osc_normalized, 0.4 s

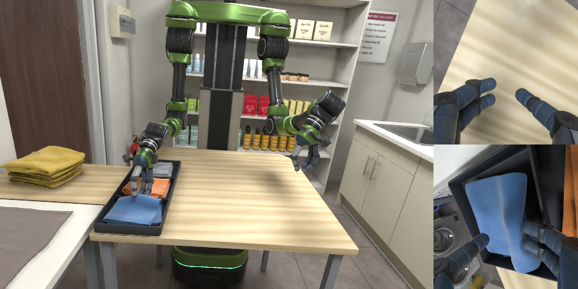R 643 -277 70, 51 -4 -86, -84 21 -50, 42, tips 0 -30 146, 12 29 147, -12 29 146. L 565 282 171, 0 0 -100, 42 -91 0, 24, tips 0 21 146, 12 -20 147, -12 -20 147. Base. Camera 1398 -62 534, -94 4 -34, 1 100 8

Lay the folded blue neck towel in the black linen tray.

[-0.054, -0.003, 0.020, 0.042, 0.325, -0.030, 0.36, 0.000, 0.006, 0.000, 0.000, 0.000, 0.000, 0.000, -0.009, 0.001, 0.000, 0.000, 0.000, 0.000, 0.000, 0.000, 0.61, 0.000, 0.000, 0.000, 0.000, 0.000, 0.000, 0.000, 0.000, 0.000, 0.000, 0.000, 0.000]
